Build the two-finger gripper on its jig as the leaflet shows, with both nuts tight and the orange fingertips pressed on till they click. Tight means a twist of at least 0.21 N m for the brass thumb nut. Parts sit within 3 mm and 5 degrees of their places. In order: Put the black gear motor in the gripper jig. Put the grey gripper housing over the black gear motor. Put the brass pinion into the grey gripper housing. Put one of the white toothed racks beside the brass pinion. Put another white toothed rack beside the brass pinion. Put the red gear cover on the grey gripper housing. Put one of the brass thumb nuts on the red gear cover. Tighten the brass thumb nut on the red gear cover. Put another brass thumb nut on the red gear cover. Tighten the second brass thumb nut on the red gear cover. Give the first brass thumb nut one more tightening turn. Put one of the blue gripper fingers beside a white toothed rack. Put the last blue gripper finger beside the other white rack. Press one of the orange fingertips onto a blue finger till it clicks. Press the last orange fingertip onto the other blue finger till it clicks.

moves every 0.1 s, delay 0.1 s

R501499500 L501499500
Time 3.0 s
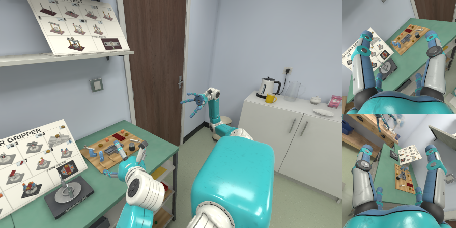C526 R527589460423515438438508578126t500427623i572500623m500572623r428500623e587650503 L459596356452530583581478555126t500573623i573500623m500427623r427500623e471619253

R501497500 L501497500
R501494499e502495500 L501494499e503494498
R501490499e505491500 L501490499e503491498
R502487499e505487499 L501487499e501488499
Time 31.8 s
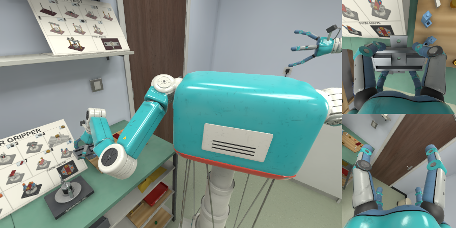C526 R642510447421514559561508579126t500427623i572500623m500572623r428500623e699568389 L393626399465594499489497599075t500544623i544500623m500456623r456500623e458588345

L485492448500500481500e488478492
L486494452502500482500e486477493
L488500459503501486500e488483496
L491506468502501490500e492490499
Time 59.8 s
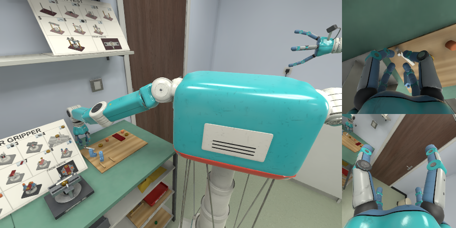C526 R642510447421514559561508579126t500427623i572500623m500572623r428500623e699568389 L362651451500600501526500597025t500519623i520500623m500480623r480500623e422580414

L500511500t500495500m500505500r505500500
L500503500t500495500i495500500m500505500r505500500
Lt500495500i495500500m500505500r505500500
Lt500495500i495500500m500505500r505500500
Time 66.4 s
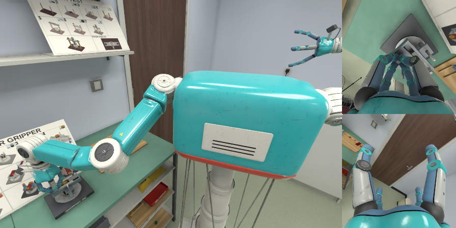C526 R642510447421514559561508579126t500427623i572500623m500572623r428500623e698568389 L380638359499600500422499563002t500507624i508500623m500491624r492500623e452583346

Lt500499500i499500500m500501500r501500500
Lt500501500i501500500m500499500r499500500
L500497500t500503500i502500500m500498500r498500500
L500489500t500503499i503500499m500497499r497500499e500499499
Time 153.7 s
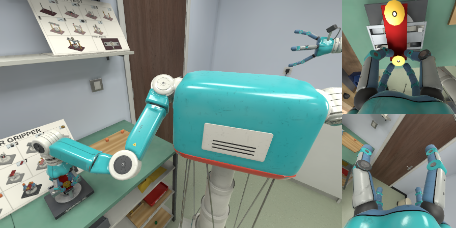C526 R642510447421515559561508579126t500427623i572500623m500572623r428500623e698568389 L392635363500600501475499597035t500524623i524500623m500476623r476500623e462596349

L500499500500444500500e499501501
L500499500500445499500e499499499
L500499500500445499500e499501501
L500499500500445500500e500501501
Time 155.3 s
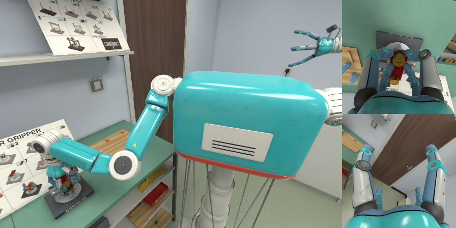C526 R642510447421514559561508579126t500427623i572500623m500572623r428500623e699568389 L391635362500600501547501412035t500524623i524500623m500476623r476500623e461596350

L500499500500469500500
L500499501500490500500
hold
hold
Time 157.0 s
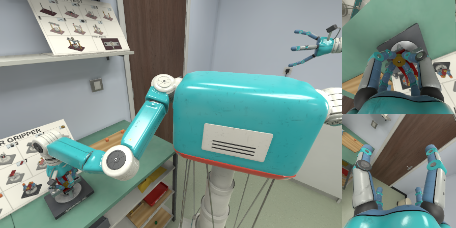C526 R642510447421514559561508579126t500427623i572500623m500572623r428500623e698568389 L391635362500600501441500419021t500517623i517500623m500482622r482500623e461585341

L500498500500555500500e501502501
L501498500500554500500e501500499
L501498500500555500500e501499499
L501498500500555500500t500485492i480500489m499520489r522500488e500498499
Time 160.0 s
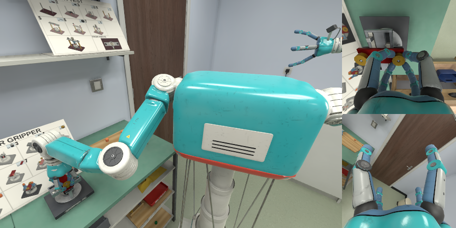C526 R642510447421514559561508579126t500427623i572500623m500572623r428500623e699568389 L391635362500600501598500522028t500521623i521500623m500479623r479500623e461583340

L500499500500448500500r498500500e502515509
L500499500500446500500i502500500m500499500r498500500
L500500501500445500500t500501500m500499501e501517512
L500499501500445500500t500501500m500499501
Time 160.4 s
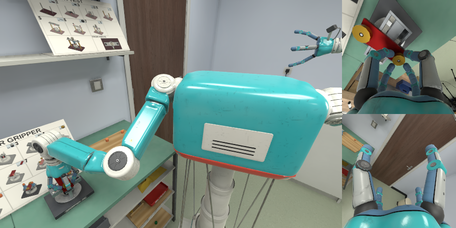C526 R642510447421514559561508579126t500427623i572500623m500572623r428500623e698568389 L391635362500600501551499586032t500523623i523500623m500477622r477500623e461590345

L500499501500445500500t500501500e500517514
L500499500500445500500
L500500500500445500500e500509508
L500499500500444500500e500502502
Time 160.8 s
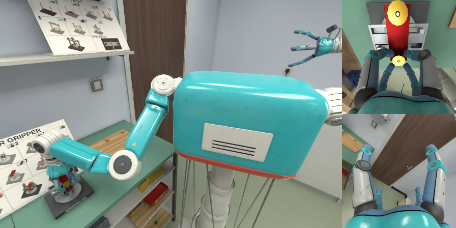C526 R642510447421514559561508579126t500427623i572500623m500572623r428500623e698568389 L391635363500600501470499595034t500524623i523500623m500476623r476500623e461596349

L500499500500444500500e500501502
L500499499500445499500e499501502
L500499500500445499500e499500500
L500499500500446500500e500498497
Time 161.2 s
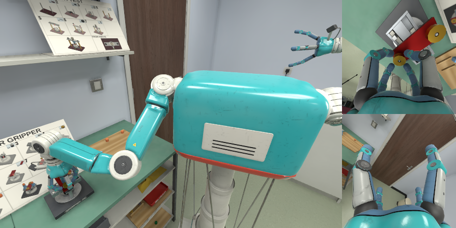C526 R642510447421514559561508579126t500427623i572500623m500572623r428500623e698568389 L391635362500600501408500540034t500524623i523500623m500476623r476500623e461596350

L500499500500446500500e500499499
L500499500500445500500e500501501
L500499500500444500500e500500500
L500499500500445500500e500500500
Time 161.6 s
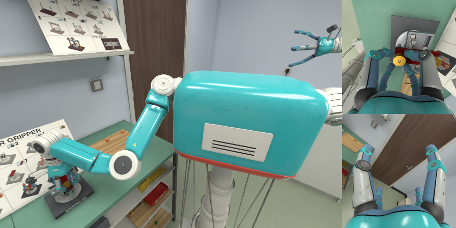C526 R642510447421514559561508579126t500427623i572500623m500572623r428500623e698568389 L391635363500600501409500459034t500524623i523500623m500476623r476500623e461596350

L500499500500445500500e499502502
L500499500500445499500e499501501
L500499500500446499500e499499500
L500499500500445500500e500498499
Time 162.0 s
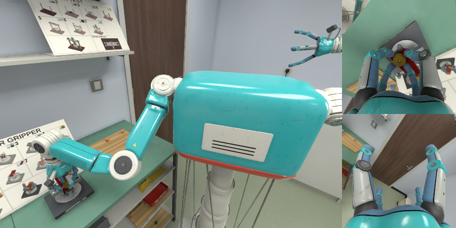C526 R642510447421514559561508579126t500427623i572500623m500572623r428500623e698568389 L391635362500600501470501405034t500524623i523500623m500476623r476500623e461596350

L500499500500445500500e500500500
L500499500500444500500e500500500
L500499500500445500500
L500499500500446500500
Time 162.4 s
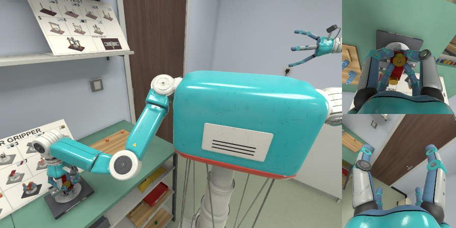C526 R642510447421514559561508579126t500427623i572500623m500572623r428500623e698568389 L391635362499600501551501414034t500524623i523500623m500476623r476500623e461597351

L500499500501464500500
L500499500500486500500
L500499500
L500499500500500500500
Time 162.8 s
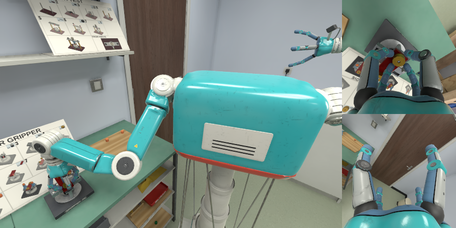C526 R642510447421514559561508579126t500427623i572500623m500572623r428500623e698568389 L391635363499600501576501435034t500524623i523500623m500476623r476500623e461599353

Lt500498500i499500500m500502500r502500500
L500499500t500496500i496500500m500505500r504500500
Lt500496500r504500500
L500499500500501500500t500496500i496500500m500505500r504500500
L500499500500503500500t500496500i496500500m500501500r504500500
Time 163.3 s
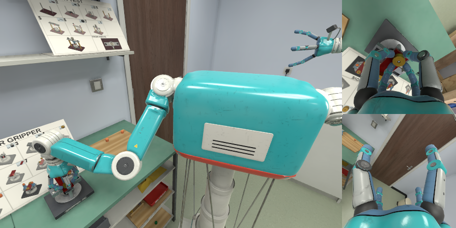C526 R642510447421514559561508579126t500427623i572500623m500572623r428500623e698568389 L392635363499600501576501435027t500520623i520500623m500480623r479500623e461599353

L500499500500519500500t500499500i496500500r499500500
L500499500500541500500t500497499i497500499m500506498r505500498
L500500500500552500500t500486493i481500490m500523488r522500489
L500499499500554500500t500475484i468500477m500535475r535500476e500486486
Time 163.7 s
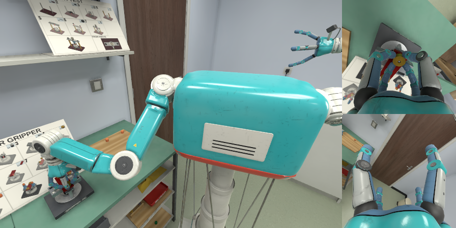C526 R642510447421514559561508579126t500427623i572500623m500572623r428500623e698568389 L392635363500600501543501410024t500518623i518500623m500481623r480500623e462594348

L500499499500555500500t500472480i464500470m500538469r538500469
L500498500500554500500m500538469
L500498500500555500500i465500471r537500470
L500498500500555500500i465500472e500486491
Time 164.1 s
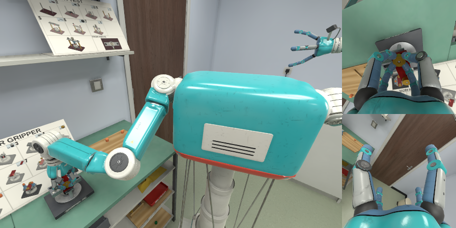C526 R642510447421514559561508579126t500427623i572500623m500572623r428500623e699568389 L391636362500600501462501407020t500516622i516500622m500483622r482500622e461587343

L500498500500555501500
L500498500500554501500e500495497
L501498500500554500500e500502501
L501498500500555500500e500501501
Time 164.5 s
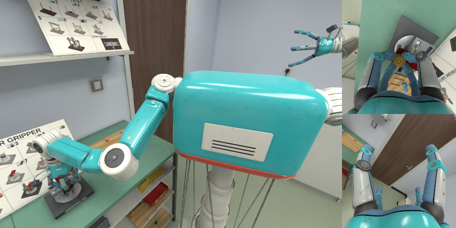C526 R642510447421514559561508579126t500427623i572500623m500572623r428500623e698568389 L391636362500600501406500465020t500517622i516500622m500483622r482500622e461585341

L501498500500555500500e501502501
L501498500500555500500e500499499
L501498500500554500500e500499499
L501498500500555501500e501499499
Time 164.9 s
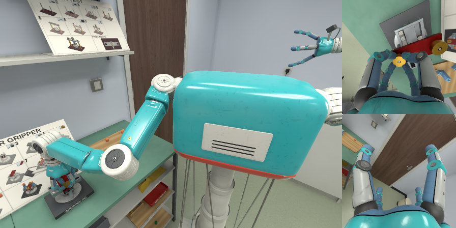C526 R642510447421514559561508579126t500427623i572500623m500572623r428500623e698568389 L391636363500600501411499547020t500517622i516500622m500483622r483500622e461584341

L501498500500555501500e502501500
L501498500500555500500e501501500
L501498500500554500500e500501500
L501498499500555500500e501502501
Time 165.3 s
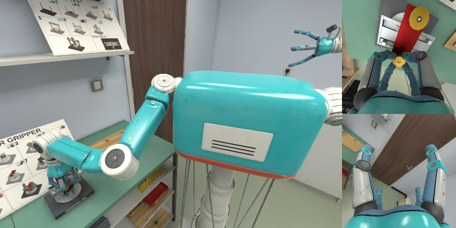C526 R642510447421514559561508579126t500427623i572500623m500572623r428500623e699568389 L391636363500600501475499597020t500517622i516500622m500483622r483500622e461585341

L501498499500554500500e501499499
L501498499500552501500e501499499
L501497499500549501500e501499499
L501497499500543500500e500499499
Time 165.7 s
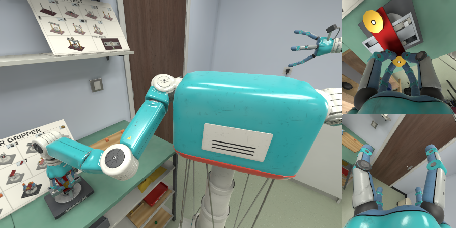C526 R642510447421515559561508579126t500427623i572500623m500572623r428500623e699568389 L391636363499600502553499585020t500516622i516500622m500483622r483500622e461585341

L501498499499538500500e500501501
L501497499500534500500
L501497499500530500500e500495497
L501498499500527500500
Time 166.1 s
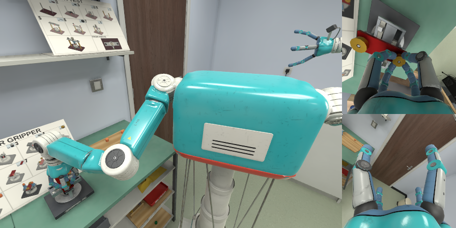C526 R642510447421515559561508579126t500427623i572500623m500572623r428500623e698568389 L391636363500600501590500543020t500516622i516500622m500483622r483500622e461584341

L501497499500522500500
L501497499500518500500
L500497499500512500500
hold
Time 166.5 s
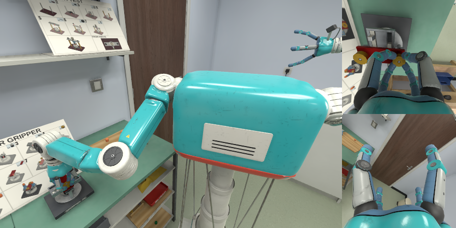C526 R642510447421515559561508579126t500427623i572500623m500572623r428500623e698568389 L391636363500600501599500513020t500516622i516500622m500483622r483500622e460581339

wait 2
Lt500483490i476501485m500526484r525501485
L501497499500499500500t500497498i495500498m500505498r505500498
Lt500501500i501500500m500499500r499500500
L501498499500495500500t500502500i502500500m500498500r498500500
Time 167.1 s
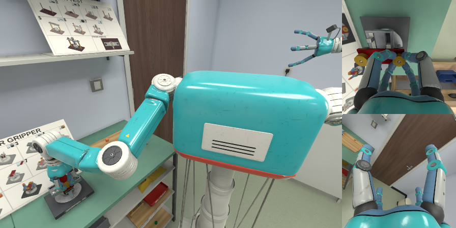C526 R642510447421515559561508579126t500427623i572500623m500572623r428500623e698568389 L391636363500600501599500512023t500518622i518500622m500482623r482500623e460581339

L500498499500475500500t500503500i502500500m500497500r497500500e501508504
L500499500500455500500i502500499
L500500501500446500500r498500500e502516510
L500500500500444500500
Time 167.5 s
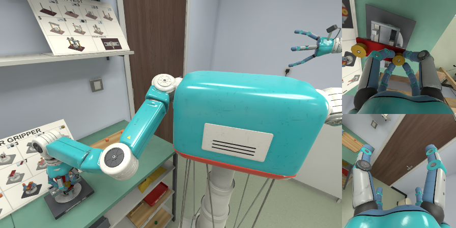C526 R642510447421514559561508579126t500427623i572500623m500572623r428500623e698568389 L391635362499600501583500556029t500521622i521500622m500479623r479500623e461586342

L500500500500444499500t500501500i501500500m500499500r499500500e501517512
L500499500500443499500t500502500i502500501m500498500r498500500
L500499501500443500500e500518514
L500499500500444500500t500502501
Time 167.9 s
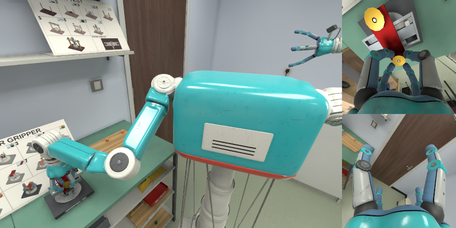C526 R642510447421514559561508579126t500427623i572500623m500572623r428500623e698568389 L391635362500600501512499599032t500522622i522500622m500477623r477500623e461593347

L500499500500443500500i501500501
L500499500500443500500e500505505
L500499500500443500500i501500500e500500500
L500499499500444499500e500498499
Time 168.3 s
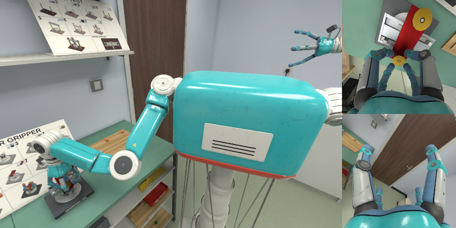C526 R642510447421515559561508579126t500427623i572500623m500572623r428500623e699568389 L391635363499600501432499573034t500524623i524500623m500476623r477500623e462596350

L500499500500444499500e499499499
L500499501500447500500
L500499500500467500500
L500499500500489500500
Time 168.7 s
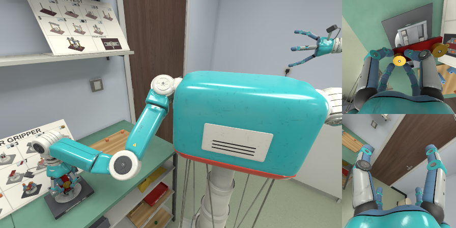C526 R642510447421514559561508579126t500427623i572500623m500572623r428500623e699568389 L391635363499600501400499503034t500524623i524500623m500476623r476500623e461597351

hold
hold
Lt500495500i496500500m500504500r503500500
Lm500505500r504500500
Lt500494500i496500500m500505500
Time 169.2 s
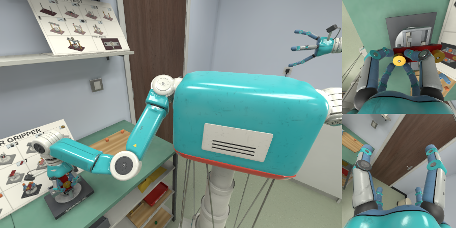C526 R642510447421514559561508579126t500427623i572500623m500572623r428500623e699568389 L391635363499600501400499499030t500522623i522500623m500478623r478500623e461597351

L500499500500502500500t500494500i495500500m500505500r504500500
L500499500500510500500t500500499m500505500r504500500
L500499500500518500500i498500500m500500499r502500500
L500500500500521500500t500486493i484500492m500517491r515500492
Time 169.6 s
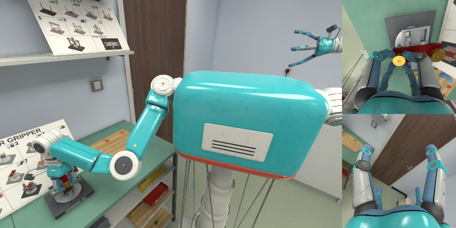C526 R642510447421514559561508579126t500427623i572500623m500572623r428500623e699568389 L391635363499600501400499509025t500520624i519500624m500481624r480500623e461596350

L500500500500521500500t500474486i470500480m500531479r529500481
L500499500500521500500t500469479i462500468m500539468r537500469
L500498500500521500500i463500469r536500471
L501498500500521500500i464500470
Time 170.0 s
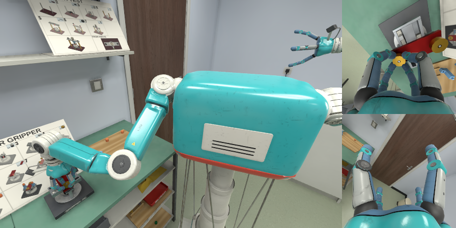C526 R642510447421515559561508579126t500427623i572500623m500572623r428500623e699568389 L391636363500600501409499541020t500517623i517500622m500483622r483500621e461593347

L501498500500521500500m500537469r535500472
L500498500500521500500t500471480e500496497
L501498500500521500500
L501498500500521500500
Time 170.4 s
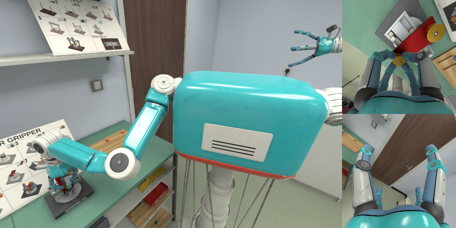C526 R642510447421514559561508579126t500427623i572500623m500572623r428500623e699568389 L391636363500600501426499567020t500517623i517500622m500483622r483500621e461590345

L500498500500521500500
L501498500500521500500
L501498500500520500500
L501498500500515500500e500498499
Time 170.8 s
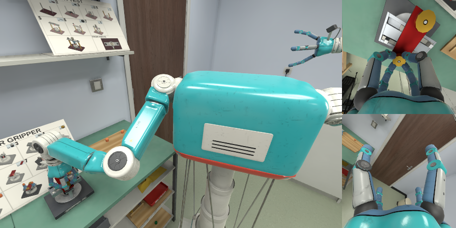C526 R642510447421515559561508579126t500427623i572500623m500572623r428500623e699568389 L391636363500600501451499587020t500517623i517500622m500483622r483500621e461587342

L501498500500510500500
L501498500500508500500
L501498500500507500500
L501498500500507500500
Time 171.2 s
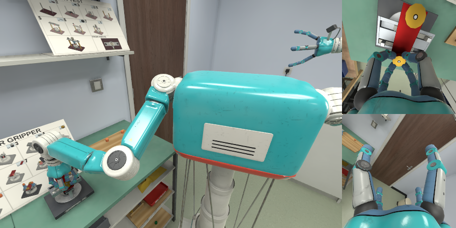C526 R642510447421515559561508579126t500427623i572500623m500572623r428500623e698568389 L391636363499600501464499593020t500517623i517500622m500483622r483500621e461587342

L501498500500508500500
L501498500500508500500
L501498500500507500500
L501498500500507500500
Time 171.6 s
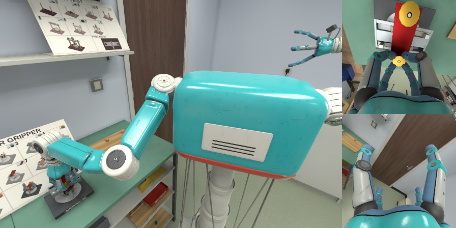C526 R642510447421515559561508579126t500427623i572500623m500572623r428500623e698568389 L391636363499600501475499597020t500517623i517500622m500483622r483500621e461585341

L501498500500508500500
L500499500500498500500
hold
hold
